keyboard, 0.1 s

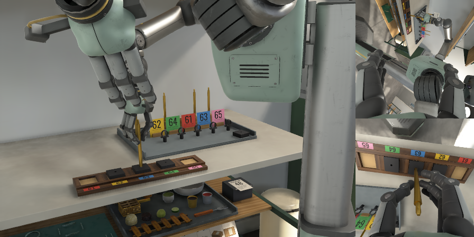R -138 385 1176, 0 100 0, -81 0 -59, 6, tips 0 -8 145, 23 22 146, 0 16 145, -23 23 146. L -73 50 559, 17 47 87, -9 -87 49, 126, tips 0 76 145, 23 -74 147, 0 -74 147, -23 -74 147. Base. Camera 527, -1 27 96, 100 3 0

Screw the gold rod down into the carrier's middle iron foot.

R> s1 e10 x6
